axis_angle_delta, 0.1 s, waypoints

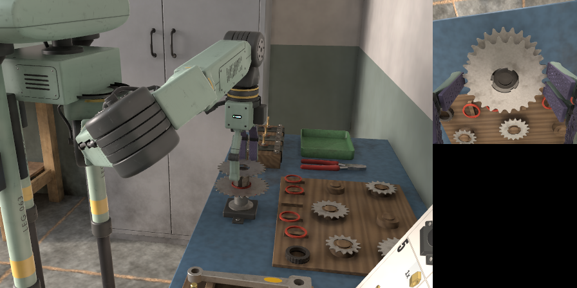R 502 95 100, 0 0 -100, -3 100 0, 99. Base. Camera 733 -738 459, -31 89 -34, 95 32 0

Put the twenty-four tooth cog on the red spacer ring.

position: 0.0 0.0 -0.1; gripper: 8.8
base: 0.0 0.0 0.0
